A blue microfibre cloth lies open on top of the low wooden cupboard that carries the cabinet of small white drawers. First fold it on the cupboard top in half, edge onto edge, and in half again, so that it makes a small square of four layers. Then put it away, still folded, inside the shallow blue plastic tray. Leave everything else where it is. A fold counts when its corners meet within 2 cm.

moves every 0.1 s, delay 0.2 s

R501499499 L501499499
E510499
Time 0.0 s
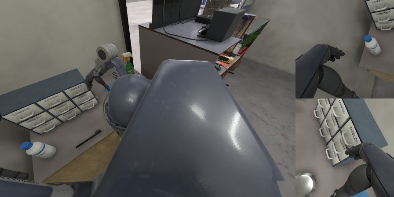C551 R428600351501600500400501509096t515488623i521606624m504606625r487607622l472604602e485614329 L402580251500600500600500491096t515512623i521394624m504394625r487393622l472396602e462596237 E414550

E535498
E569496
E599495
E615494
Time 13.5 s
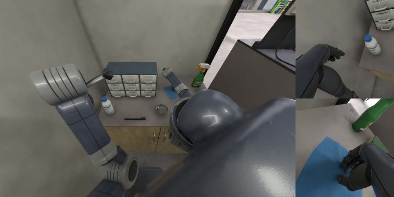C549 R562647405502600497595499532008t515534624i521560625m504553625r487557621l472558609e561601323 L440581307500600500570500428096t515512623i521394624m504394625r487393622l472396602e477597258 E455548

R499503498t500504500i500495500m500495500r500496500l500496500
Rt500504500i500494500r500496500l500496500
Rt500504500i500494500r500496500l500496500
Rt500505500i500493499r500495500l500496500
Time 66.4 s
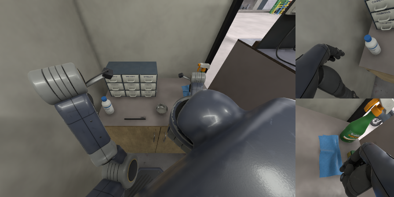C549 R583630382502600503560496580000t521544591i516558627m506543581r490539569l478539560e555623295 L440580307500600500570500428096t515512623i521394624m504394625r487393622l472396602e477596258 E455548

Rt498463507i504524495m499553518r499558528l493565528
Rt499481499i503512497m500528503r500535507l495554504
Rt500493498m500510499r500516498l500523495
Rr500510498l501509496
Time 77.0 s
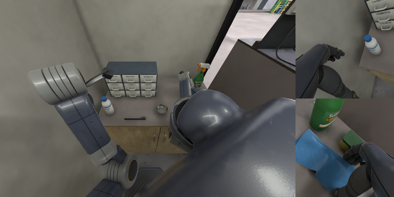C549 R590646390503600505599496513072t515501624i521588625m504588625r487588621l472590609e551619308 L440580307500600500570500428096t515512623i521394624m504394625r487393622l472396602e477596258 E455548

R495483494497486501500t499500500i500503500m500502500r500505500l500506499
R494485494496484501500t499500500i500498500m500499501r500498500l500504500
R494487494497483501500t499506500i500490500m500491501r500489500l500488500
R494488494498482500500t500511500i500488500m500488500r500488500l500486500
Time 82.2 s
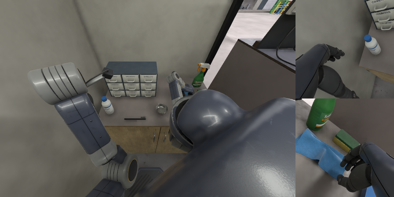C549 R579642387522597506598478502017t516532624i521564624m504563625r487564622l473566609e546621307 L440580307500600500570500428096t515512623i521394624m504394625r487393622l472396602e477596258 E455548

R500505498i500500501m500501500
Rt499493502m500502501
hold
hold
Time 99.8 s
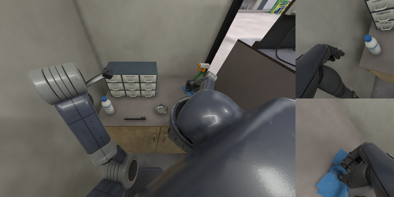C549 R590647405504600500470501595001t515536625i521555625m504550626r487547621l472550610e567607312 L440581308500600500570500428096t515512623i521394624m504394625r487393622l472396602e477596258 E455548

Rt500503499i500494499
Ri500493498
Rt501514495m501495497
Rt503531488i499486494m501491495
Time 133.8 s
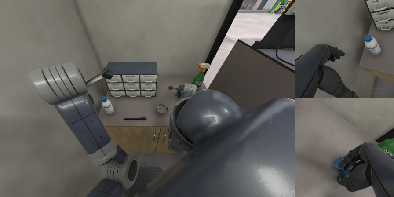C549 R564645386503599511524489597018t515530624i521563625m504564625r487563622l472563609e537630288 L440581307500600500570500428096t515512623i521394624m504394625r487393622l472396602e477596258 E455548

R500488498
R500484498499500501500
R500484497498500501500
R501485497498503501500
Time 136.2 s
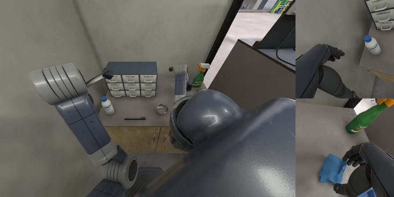C549 R569635391496599490582509556062t515508624i521587625m504583625r487585623l472590609e542620311 L440581307500600500570500428096t515512623i521394624m504394625r487393622l472396602e477597257 E455548

R500502501500501500500
Rr500501500
hold
R500499499
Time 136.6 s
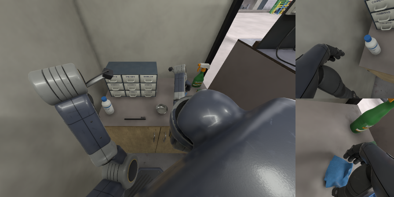C549 R569639394493599487584513554075t515502624i521591625m504592625r487592621l472593607e541618315 L440581307500600500570500428096t515512623i521394624m504394625r487393622l472396602e477597258 E455548

hold
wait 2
R498506500498500496500t500501500i500499500m500499500r500499500
R496514502497500492500
R497515501499500493500
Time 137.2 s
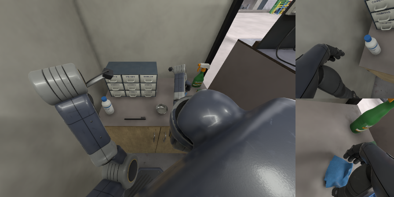C549 R568640394496599486584511553075t515502624i521591625m504592625r487592621l472593607e541618315 L440581307500600500570500428096t515512623i521394624m504394625r487393622l472396602e477597258 E455548

R499512499501500496500
R499508498502500497500
R499506498502500497500
R499502499502500498500
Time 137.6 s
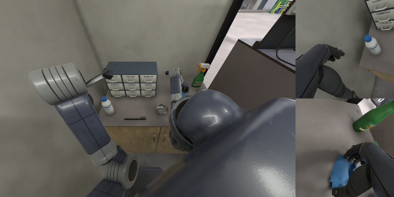C549 R568645395503599486584505553073t515503624i521591625m504591625r487592621l472593607e540619313 L440581307500600500570500428096t515512623i521394624m504394625r487393622l472396602e477597258 E455548

Rt500501500i500498500r500496500l500497502
R499499498t500508501i500495501m500498500r500493500l500493502
R499500497t501517500i500491501m500496500
R498500496t502529497i500485499m500492499r500496500l500496500
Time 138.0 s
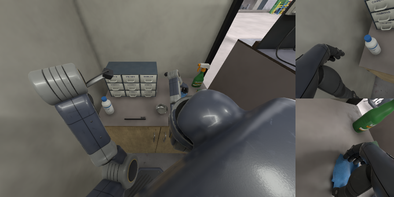C549 R568647395505599487584502553072t515503624i521590625m504591625r487590621l472593608e539620312 L440581307500600500570500428096t515512623i521394624m504394625r487393622l472396602e477597258 E455548

R497500496t503538491i500478497m500488498r500496500l499499499
R497500497500501500500i500480497m500486499r500491500l499495498
R498499498t500512496m500487499r500487500l499491498
Rt499495503i500496500m500491500r500487500l500489498
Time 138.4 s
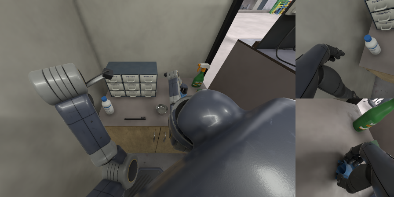C549 R567647394506599488585502553016t517542618i521567623m504578624r487581621l473581611e539621311 L440581307500600500570500428096t515512623i521394624m504394625r487393622l472396602e477597258 E455548

R500498498t498490505i500499501r500489500l500491499
R500494498t499490504i500501501m500498501r500492500l500493500
R500489499t499493503i500501501m500498501r500495500l500495500
R500484499t499495502r500496500l500496500
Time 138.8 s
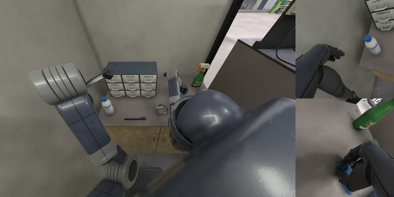C549 R566646394506599487585502553014t516537621i521563624m504569624r487568622l473570609e539621311 L440581307500600500570500428096t515512623i521394624m504394625r487393622l472396602e477597258 E455548

R500483499t500496501i500501501e505495507
R500489499t500497501r500498500l500498500
hold
Rr500499500l500499500
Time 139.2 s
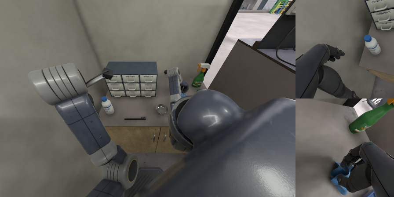C549 R566640394506599488585502553020t515531623i521565625m504568625r487563622l473565609e540619312 L440581307500600500570500428096t515512623i521394624m504394625r487393622l472396602e477596258 E455548

Rt500499500r500499500l500499500
hold
R502499500
R504498502
R505498503
R504499502
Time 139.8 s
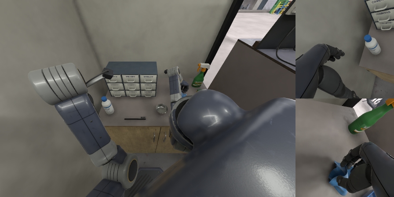C549 R567640394506599488585502553023t515529624i521565625m504568625r487561622l472563609e540619313 L440581307500600500570500428096t515512623i521394624m504394625r487393622l472396602e477596258 E455548

R504499500t500495501i500505501m500503501r500509500l500509500
R504496499t500486501i500514501m500511501r500517500l500513501
R503493499502500501500t500482500i500518500m500515500l499519501
Rm500512500r500513500l500515500
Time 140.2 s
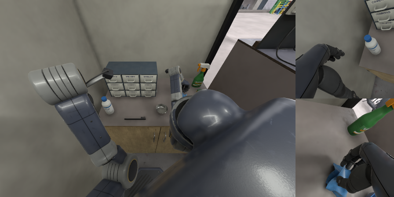C549 R569640395506599487585502553032t515524625i521570626m504571625r487569622l472571610e541618314 L440581307500600500570500428096t515512623i521394624m504394625r487393622l472396602e477596258 E455548

R500498498r500508500
hold
Rt500506500i500498500m500498500r500498500
R499499496501499501500t500509500i500489500m500489500r500488500l500492499
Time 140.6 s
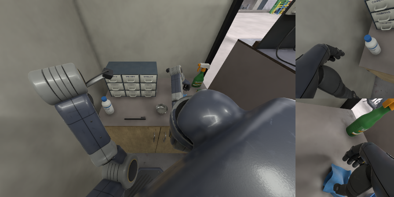C549 R569638395505599489585502553058t515510624i521584625m504583625r487583622l472585610e541618314 L440581307500600500570500428096t515512623i521394624m504394625r487393622l472396602e477596258 E455548

R498499492502497501500t500512500i500488500m500488500l500490499
R498500490503496501500t500504500i500490500m500495500r500495500l500490499
R498500491503496502500t500503500m500496500r500497500l500495500
R498500492502497502500t500502500
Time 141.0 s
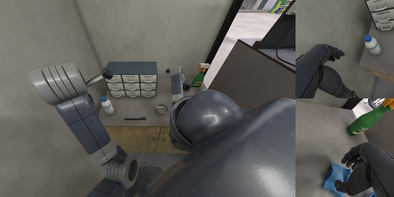C549 R568639393504600492583501556037t515521624i521572625m504572625r487572622l472576609e541620310 L440581307500600500570500428096t515512623i521394624m504394625r487393622l472396602e477596258 E455548

R498500494502498501500t500503500
R499503496502498501500t500503500i500497500
R499507497502498502500t500499500i501500500
R499509498t500501500
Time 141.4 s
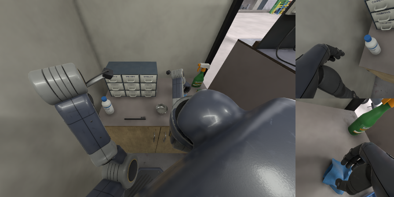C549 R568639391502600495581501559033t515522624i521570625m504570626r487571622l472573609e540622308 L440581307500600500570500428096t515512623i521394624m504394625r487393622l472396602e477596258 E455548

R500509498i500501500
R500510499t500501500
R500511499
R500508499
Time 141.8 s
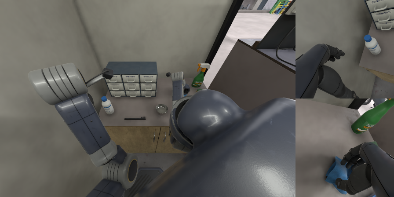C549 R567644391501600496580502560032t515523624i521570625m504570626r487571622l472573609e540624305 L440581307500600500570500428096t515512623i521394624m504394625r487393622l472396602e477596258 E455548

hold
hold
R500500498500499500500i500501500
hold
hold
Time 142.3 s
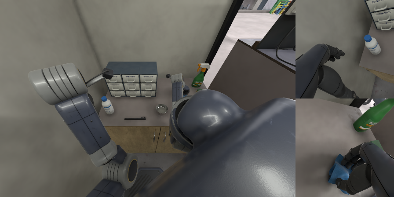C549 R568646391501600496580502560032t515523624i521570625m504570625r487571622l472573609e539625304 L440581307500600500570500428096t515512623i521394624m504394625r487393622l472396602e477596258 E455548

R500501499
hold
R500501498t500504500i500496500m500495500r500495500l500495500
R500502498
Rt500504500m500495500r500494500l500495500
Rt500504500i500496500m500495500r500494500l500495500
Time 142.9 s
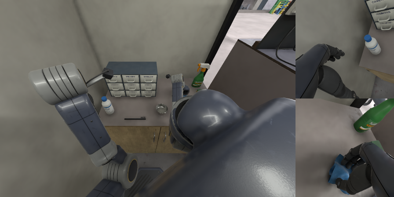C549 R568646391501600496579501561030t515524624i521569625m504569625r487570622l472572609e539625304 L440581307500600500570500428096t515512623i521394624m504394625r487393622l472396602e477597258 E455548

Rt500504500m500495500r500494500l500495500
Rt500504500i500496500m500495500r500494500l500495500
Rt500504500i500497500m500495500r500494500l500495500
Rt500504500i500497500m500495500r500494500l500495500
